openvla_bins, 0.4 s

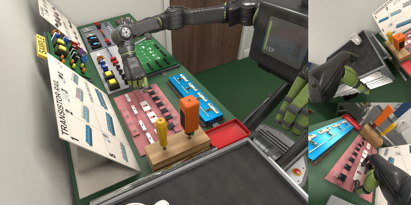R -51 -59 932, 9 73 68, 40 60 -69, 31, tips 16 15 108, 16 79 109, 6 44 66, -10 40 59, -21 40 53. L 273 7 407, 10 73 68, 87 -40 30, 96, tips 15 12 123, 21 -106 124, 4 -106 125, -13 -107 122, -28 -104 102. Base. Camera 1431, -10 -73 -68

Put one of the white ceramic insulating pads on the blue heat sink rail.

190 95 128 128 128 128 44 128 128 128 128 128 128 128 129 128 128 129 127 128 128 128 128 128 128 128 128 128 255 128 128 128 128 128 128 128 128 128 128 128 128 128 128 128 128 128 128
